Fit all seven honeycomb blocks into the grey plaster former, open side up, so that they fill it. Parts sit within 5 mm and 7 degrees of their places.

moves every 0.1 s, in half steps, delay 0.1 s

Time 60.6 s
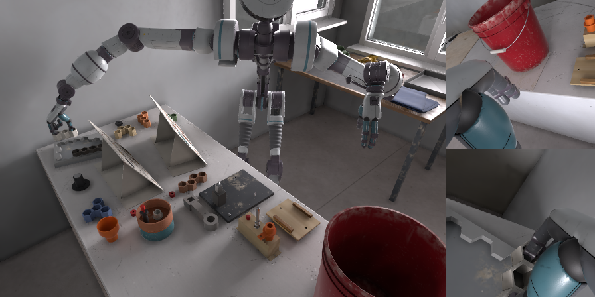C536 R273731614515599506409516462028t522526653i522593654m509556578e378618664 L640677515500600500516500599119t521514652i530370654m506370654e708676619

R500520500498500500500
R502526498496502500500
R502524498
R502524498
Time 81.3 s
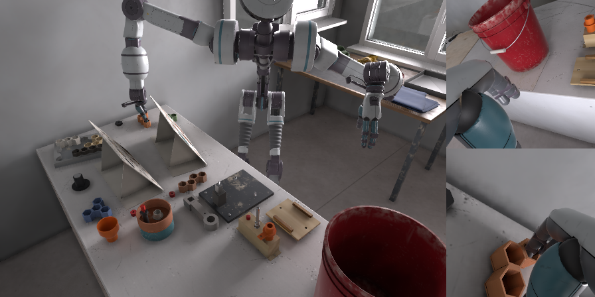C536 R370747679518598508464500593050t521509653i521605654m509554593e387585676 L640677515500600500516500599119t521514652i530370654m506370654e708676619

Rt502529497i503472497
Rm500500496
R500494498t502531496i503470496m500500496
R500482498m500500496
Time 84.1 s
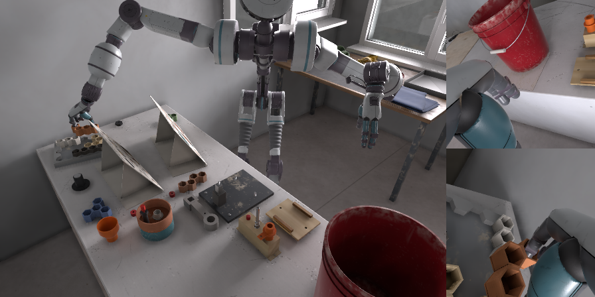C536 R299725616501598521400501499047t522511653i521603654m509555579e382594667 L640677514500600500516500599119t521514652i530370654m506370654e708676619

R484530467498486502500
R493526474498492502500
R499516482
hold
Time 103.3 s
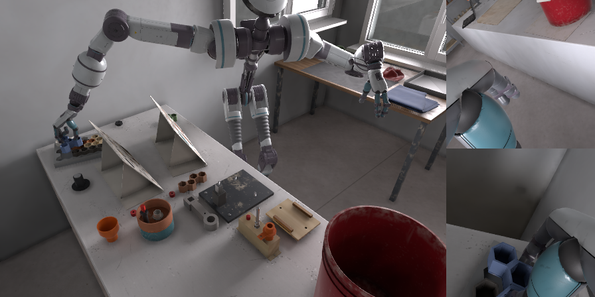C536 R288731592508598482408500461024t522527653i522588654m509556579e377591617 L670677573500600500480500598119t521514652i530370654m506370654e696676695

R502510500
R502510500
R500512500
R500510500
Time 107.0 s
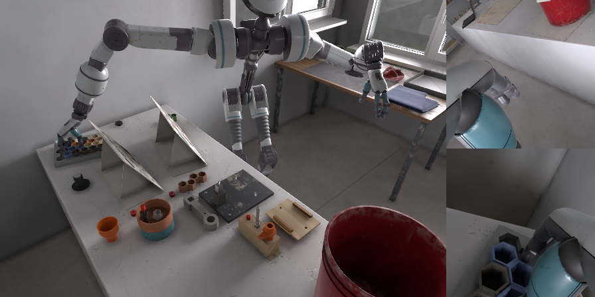C536 R289742592507598482408499461037t521518653i521598654m509554593e375598617 L670677573500600500480500598119t521514652i530370654m506370654e696676695

R539436526502480500500
R556440539502470500500
R566446547502464500500
R574452552502462500500
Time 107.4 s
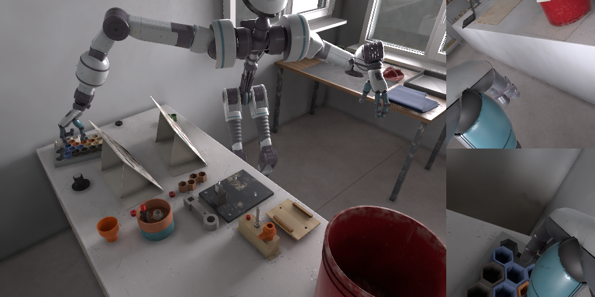C536 R297729598508598484415499447037t521518653i521598654m509554593e379585617 L670677573500600500480500598119t521514652i530370654m506370654e696676695

R576454552502460500500
R578454552502460500500
R577454554504460498500
R577454554504460498500
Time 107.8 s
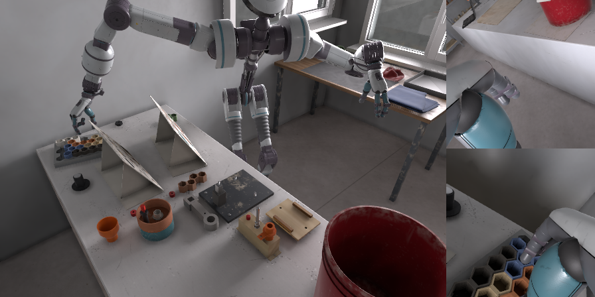C536 R313720609510599489433498426037t521518653i521598654m509554593e383574618 L670677573500600500480500598119t521514652i530370654m506370654e696676695

R577454554502460500500
R578456552502460500500
R576456550502460498500
R576454552502460498500
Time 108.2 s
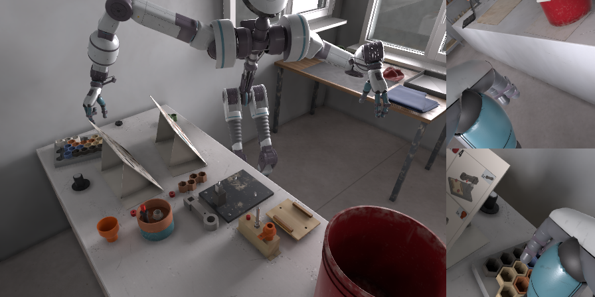C536 R329710620510599494456499410037t521518653i521598654m509554593e387565619 L670677573500600500480500598119t521514652i530370654m506370654e696676695

R576456552502460500500
R578456552500460500500
R578458552500460500500
R577458554502460500500
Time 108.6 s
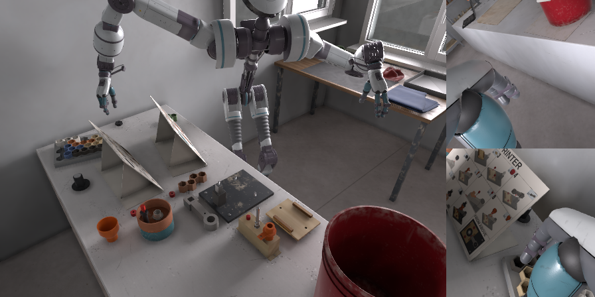C536 R345701631509600497483499401037t521518653i521598654m509554593e392557620 L670677573500600500480500598119t521514652i530370654m506370654e696676695

R577456554502460500500
R578456552502460500500
R576458552500460500500
R576458552500460500500
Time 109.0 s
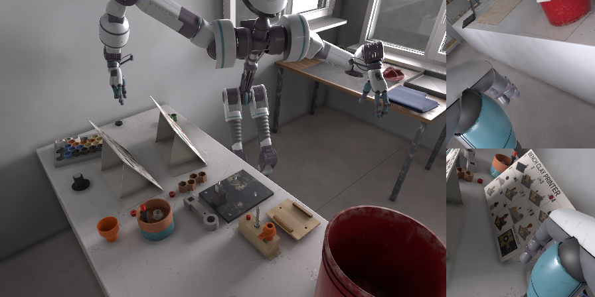C536 R363690643506600500515499401037t521518653i521598654m509554593e397550620 L670677573500600500480500598119t521514652i530370654m506370654e696676695

R576456552500460500500
R575452554502460500500
R575452556502460500500
R575472558500462500500
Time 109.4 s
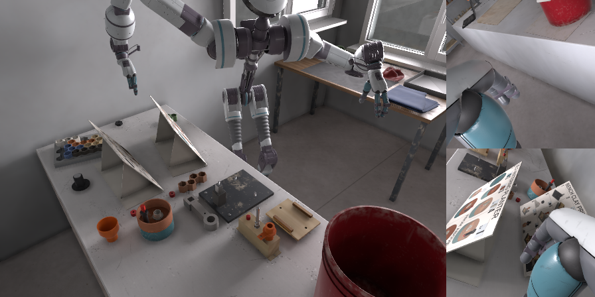C536 R376682653504600502539500408037t521518653i521598654m509554593e404542620 L670677573500600500480500598119t521514652i530370654m506370654e696676695

R573504556500464500500
R562548547500468498500
R548580534500472498500
R541598528500474498500
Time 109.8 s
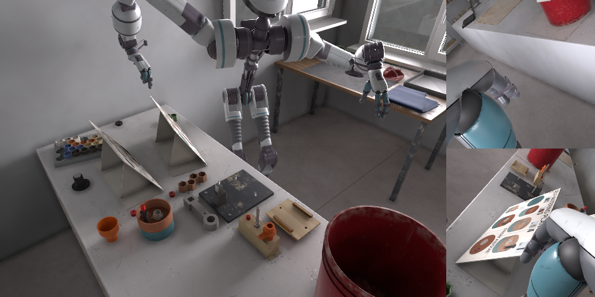C536 R390686663502600501560500420037t521518653i521598654m509554593e400545625 L670678573500600500480500598119t521514652i530370654m506370654e696676695

R541602526502474500500
R547600528502474502500
R551594530500476502500
R550594532500476502500
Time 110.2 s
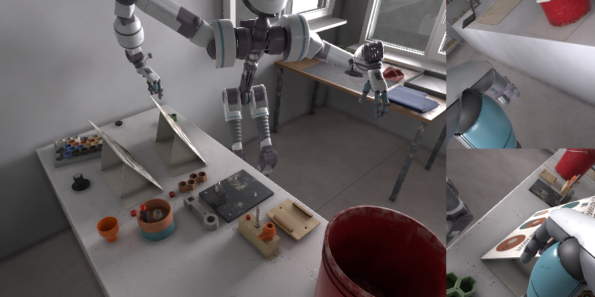C536 R400709670501600501575500433037t521518653i521598654m509554593e389559630 L670677572500600500480500598119t521514652i530370654m506370654e696676695

R550596532500474502500
R548588532500476500500
R543578528500480500500
R531560522502484500500
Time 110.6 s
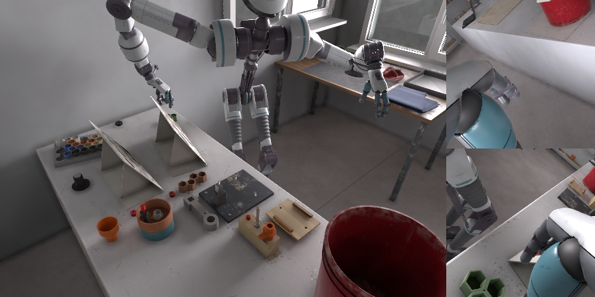C536 R409726676501600499584499445037t521518653i521598654m509554593e380576634 L670677573500600500480500598119t521514652i530370654m506370654e696676695

R521544515502490502500e481554487
R510522508502494502500e489532483
R504508502
hold
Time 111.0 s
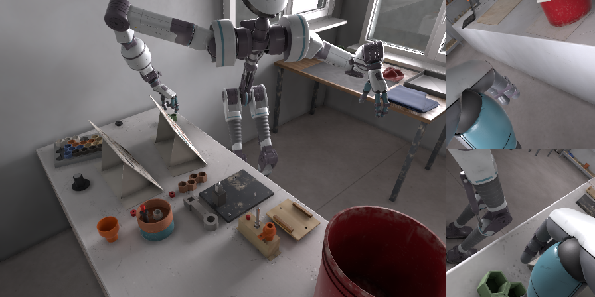C536 R413733679500600500587500451037t521518653i521598654m509554593e377583632 L670677572500600500480500598119t521514652i530370654m506370654e696676695

hold
R498514500t500502500i500499500e495524486
R496528500t500505500i500495500e487546473
R496536500e485558469
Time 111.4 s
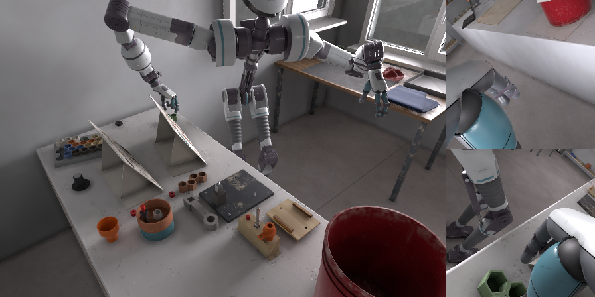C536 R413735679500600500587500451036t521519653i521597654m509554593e376588629 L670678573500600500480500598119t521514652i530370654m506370654e696676695

R498532502t500504500i500495500e489552473
R500530500t500504500i500496500e491546480
R500526502t500501500i500498500e493538486
R500524500t501510499i501490499m500500498e494534490
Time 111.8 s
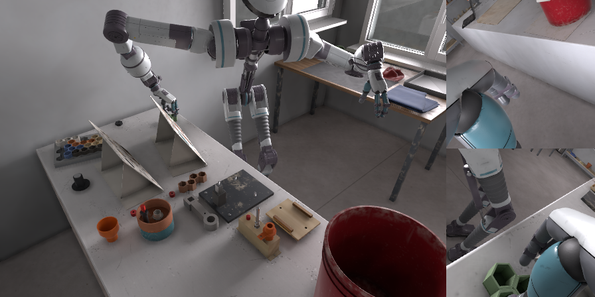C536 R412742679500600500587500451028t521524653i522591654m509554593e374597625 L670677572500600500480500598119t521514652i530370654m506370654e696676695

R502524500t500501500i500499500m499500500e494534490
R500518500t501506499i501495499m500500499e496526492
R500514502t500497501i500504501m500500501e498520494
R500508502500500500500t500498500e500512496
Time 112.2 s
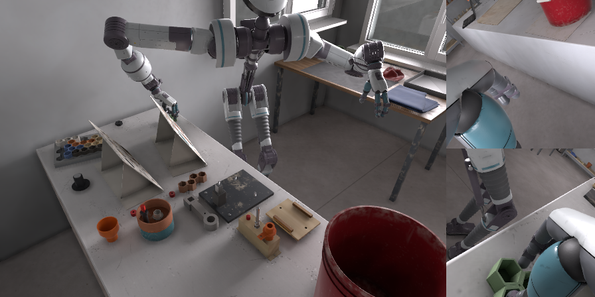C536 R412746679500600500587500451021t522529653i523586654m508554592e373603623 L670678572500600500480500598119t521514652i530370654m506370654e696676695

R500502500i499503501m500500501e500504498
hold
hold
Rt500502500i500497499
